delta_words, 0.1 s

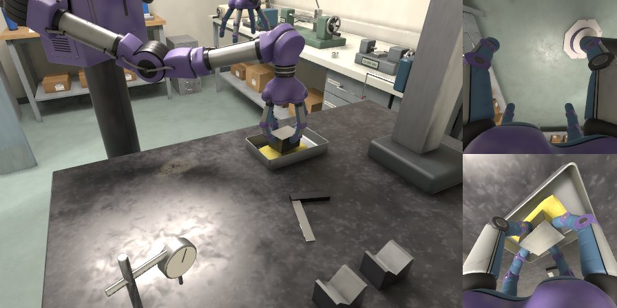R 154 466 856, 4 99 -10, 55 -11 -83, 53, tips 0 -35 179, 47 0 179, 0 38 179, -45 0 179. L 52 285 1430, 0 100 0, -39 0 -92, 195, tips 0 110 179, 110 0 179, 0 -110 179, -110 0 179. Camera 528, -1 53 85, 100 2 0

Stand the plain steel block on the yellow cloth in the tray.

R left 1 tipaway 0 close 15t500529484i455500477m500459476r546500476 L left 1
